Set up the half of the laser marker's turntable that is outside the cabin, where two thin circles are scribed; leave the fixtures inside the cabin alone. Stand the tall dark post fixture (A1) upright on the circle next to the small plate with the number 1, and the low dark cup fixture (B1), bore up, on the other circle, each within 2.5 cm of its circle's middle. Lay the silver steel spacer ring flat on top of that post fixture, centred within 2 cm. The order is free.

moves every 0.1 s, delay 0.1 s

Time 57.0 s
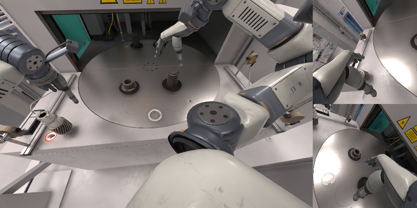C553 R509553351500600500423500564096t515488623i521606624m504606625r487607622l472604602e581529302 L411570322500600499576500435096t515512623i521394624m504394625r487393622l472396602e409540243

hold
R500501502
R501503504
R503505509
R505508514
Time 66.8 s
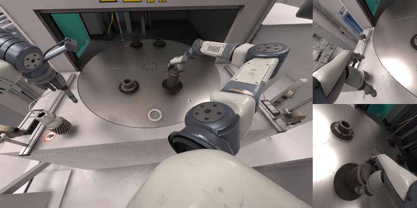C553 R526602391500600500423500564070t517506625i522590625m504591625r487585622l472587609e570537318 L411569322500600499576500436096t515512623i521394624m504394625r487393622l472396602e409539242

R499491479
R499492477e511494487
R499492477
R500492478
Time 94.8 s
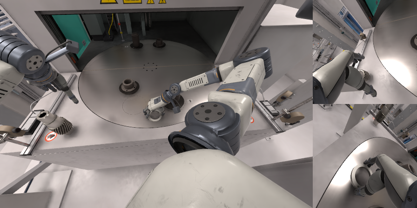C553 R494631334499600500400499491080t515500625i524597627m506593625r490540563l479539557e568542321 L411570322500600499576500436096t515512623i521394624m504394625r487393622l472396602e409539243

Rr500500497l500500498
Rt500513501m500490499r500500497l500500498
hold
R500500499r500501497l500501498
R500498500
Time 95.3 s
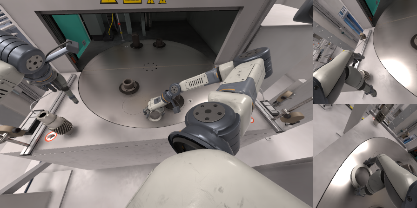C553 R494631334499600500400499491079t515500625i524596627m506593625r490540559l479540553e568542321 L411570322500600499576500436096t515512623i521394624m504394625r487393622l472396602e409539243

R500496500
R500493500t500511500r500501499l500501499
R500491500
R500490500
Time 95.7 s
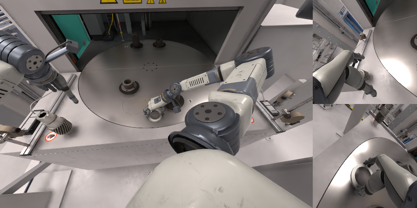C553 R495630333499600500400499491079t515501625i524596627m506593625r490541557l478541552e569541321 L411570322500600499576500436096t515512623i521394624m504394625r487393622l472396602e409539243

R500491500t500512501i500499500r499501499
R500492500
R500493500
R499495500
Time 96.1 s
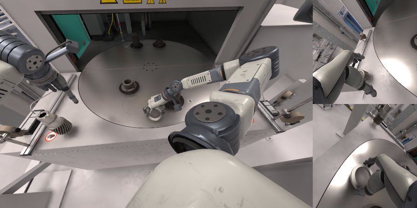C553 R495626334499600500400499491079t515501625i524595627m506593625r490542556l478542551e570540319 L411570322500600499576500436096t515512623i521394624m504394625r487393622l472396602e409539243

hold
Rt499512500i500498500m500488499r500501500
hold
hold
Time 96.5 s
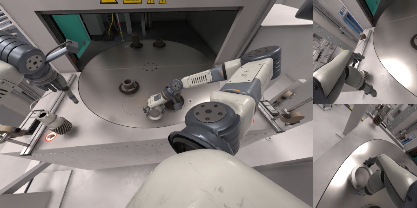C553 R494625334499600500400499491078t515501625i524595627m506593625r490542556l478542551e570539319 L411570322500600499576500436096t515512623i521394624m504394625r487393622l472396602e409539243

R501498499
R501496499
R500494499
R499491500
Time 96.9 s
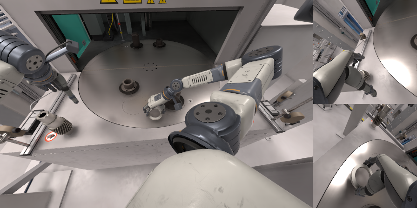C553 R495624333499600500400499491078t515501625i524594627m506593625r490543556l478542551e571539318 L411570322500600499576500436096t515512623i521394624m504394625r487393622l472396602e409539243

R500489501
R500487501
R499484499
R499482499
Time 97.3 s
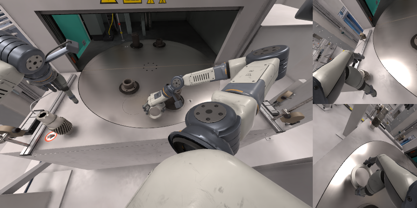C553 R495620333499600500400499491078t515501625i524594627m506593625r490543556l478542551e572538317 L411570322500600499576500436096t515512623i521394624m504394625r487393622l472396602e409539243

R500481499e507498492
R500479500e508499491
R500477500
R500475500
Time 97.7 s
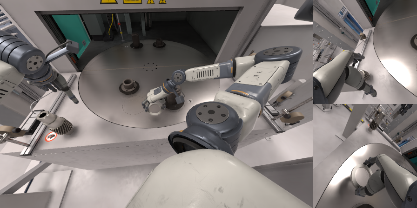C553 R494612333499600500400499491078t515501625i524594627m506593625r490543556l478542551e575537313 L411571322500600499576500436096t515512623i521394624m504394625r487393622l472396602e409539243

R502474502
R504475504
R508477508
R512479512
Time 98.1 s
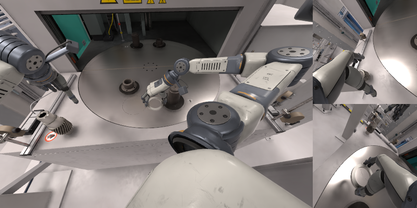C553 R495600334499600500400499491078t515501625i524594627m506593625r490543556l478542551e577535310 L411570322500600499576500436096t515512623i521394624m504394625r487393622l472396602e409539243

R515484515
R517490517
R519495519
R521497520
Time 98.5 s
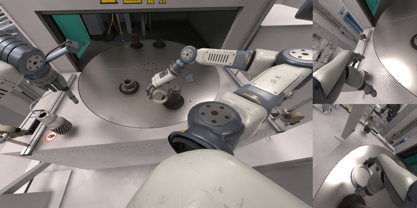C553 R502593340498600500400498491078t515501625i524594627m506593625r490543556l478542551e579535307 L411570322500600499576500436096t515512623i521394624m504394625r487393622l472396602e409539243

R521498519
R520499518
R519499518
R518498518
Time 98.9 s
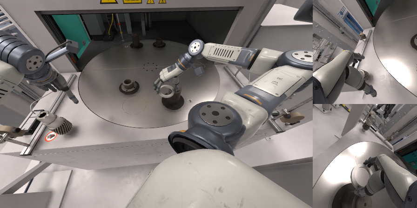C553 R511593348498600500400498491078t515501625i524594627m506593625r490543556l478542551e580535306 L411570322500600499576500436096t515512623i521394624m504394625r487393622l472396602e409539243

R517498517
R516499516
R514500515
R512500513
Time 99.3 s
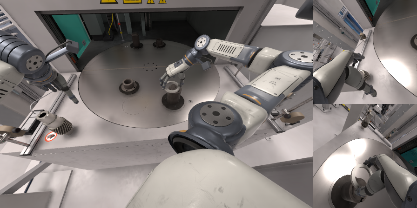C553 R518592356498600500400498491078t515501625i524594627m506593625r490543556l478542551e579536307 L411570322500600499576500436096t515512623i521394624m504394625r487393622l472396602e409539243

R511502511
R509504508
R505505505t498513501m501489500
R502506503
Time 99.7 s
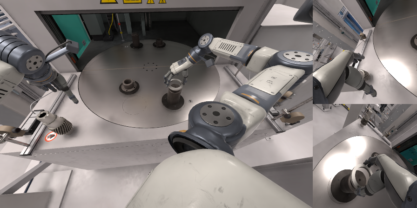C553 R523593361499600500400498491078t515501625i524594627m506593625r490543556l478542551e578537308 L411570322500600499576500436096t515512623i521394624m504394625r487393622l472396602e409539243

R501505501
R500503500
hold
hold
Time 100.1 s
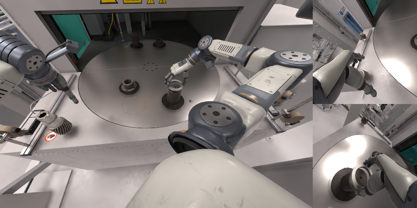C553 R524595362499600500400499491078t514501625i524594627m507593626r490543556l478542551e578537309 L411570322500600499576500436096t515512623i521394624m504394625r487393622l472396602e409539243

Rt501513500m500488499
hold
hold
R501501500
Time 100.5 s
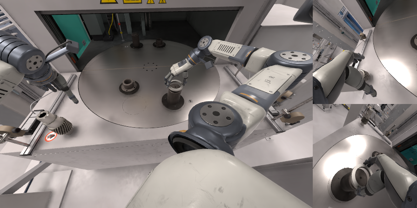C553 R524596362499600500400499491078t515501625i524594627m507593626r490543556l478542551e578537309 L411570322500600499576500436096t515512623i521394624m504394625r487393622l472396602e409539243

R501502501
R501502501
R501503501
R501503502
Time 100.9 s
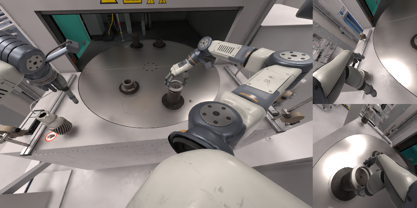C553 R524597362499600500400499491078t515501624i524594627m507593625r490543556l478542551e578537309 L411570322500600499576500436096t515512623i521394624m504394625r487393622l472396602e409539243

hold
R500501500
R500500500
hold
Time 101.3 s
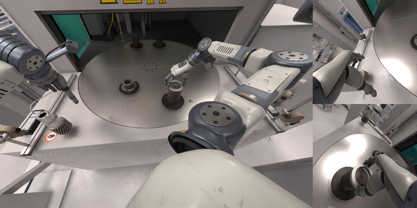C553 R524598362499600500400499491078t515501624i524594627m507593626r490543556l478542551e578537310 L411570322500600499576500436096t515512623i521394624m504394625r487393622l472396602e409539243

Rt501512501m499488499
hold
hold
R500500499
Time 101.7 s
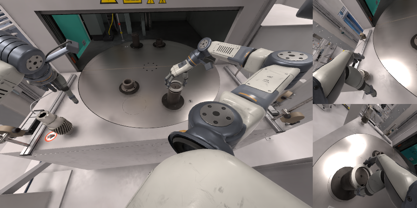C553 R524597363499600500400499491078t516500625i524594627m506593625r490543556l478542551e578537310 L411570322500600499576500436096t515512623i521394624m504394625r487393622l472396602e409539243

R500501499
R500502499
R500502499
R500502499
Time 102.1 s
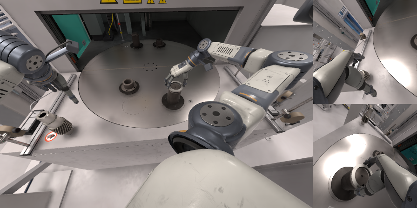C553 R524598362499600500400499491078t516501625i524594627m506593625r490543556l478542551e578537310 L411570322500600499576500436096t515512623i521394624m504394625r487393622l472396602e409539243

R500503499
R500503499
R500503500
R500502501t499513501m501489499
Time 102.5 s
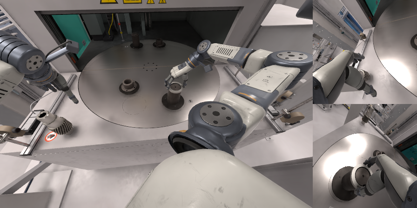C553 R524600362499600500400499491078t516501625i524594627m506593625r490543556l478542551e578538310 L411570322500600499576500436096t515512623i521394624m504394625r487393622l472396602e409539243

hold
R500500500
hold
hold
hold
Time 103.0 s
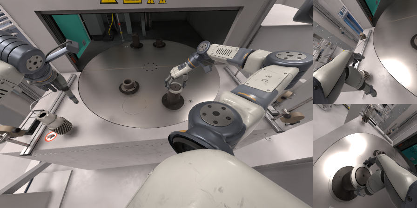C553 R524600362499600500400499491078t516501625i524594627m506593625r490543556l478542551e577538310 L411570322500600499576500436096t515512623i521394624m504394625r487393622l472396602e409539243

R500500500t499506500m500494499
Rt501500500i499500500m500499500
Rt500498500i500502500m500502500
Rt500496500i500504499m500504500
Rt499490499i500506499m500513500r500499502l500499501
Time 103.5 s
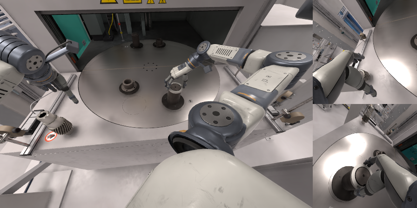C553 R524600362499600500400499491082t516498625i523596627m506595625r490543556l478542551e577538310 L411570322500600499576500436096t515512623i521394624m504394625r487393622l472396602e409539243

Rt499490498i500507498r500500504l500500503
Ri500506499m500507500r500499504l500499504
Ri500503499r500497504
Ri500504499r500497504l501497504
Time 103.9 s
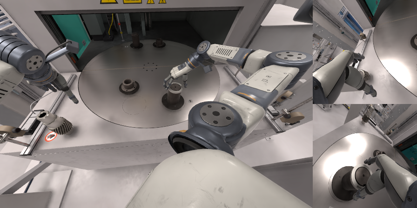C553 R524600362499600500400499491096t515488623i523603625m506606625r490542560l478541555e577538310 L411570322500600499576500436096t515512623i521394624m504394625r487393622l472396602e409539243

Rr500498504l501498503
Rr500500502l501499503
Rr500500502
Rr500501501
Rr500501501l500500501
Rr500501501
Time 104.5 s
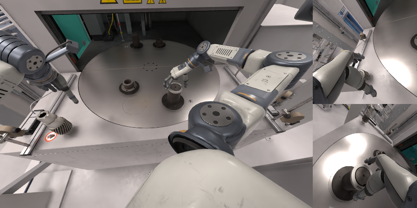C553 R524600362499600500400499491096t515488623i523604625m506606625r490540565l478539559e577538310 L411570322500600499576500436096t515512623i521394624m504394625r487393622l472396602e409539243

Rr500500501
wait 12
R500498499
R500496499
R500492500
R499489501
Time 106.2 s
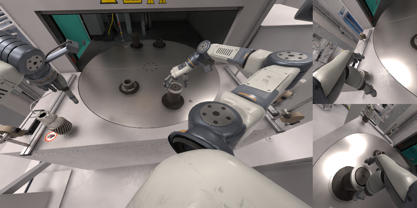C553 R524600362499600500400499491096t515488623i523604625m506606625r490540566l478539560e578537310 L411570322500600499576500436096t515512623i521394624m504394625r487393622l472396602e409539243

R499486501
R497484501
R491485503
R485489506500501500500
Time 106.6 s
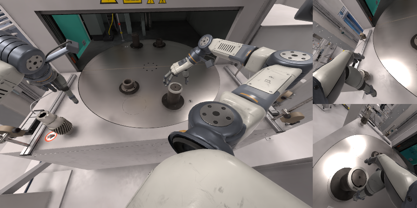C553 R524594362499600500400499491096t515488623i523604625m506606625r490540566l478539560e578537309 L411570322500600499576500436096t515512623i521394624m504394625r487393622l472396602e409539243

R479494508500503500500
R475498509500505500500
R471501511500507500500
R470503513500508500500
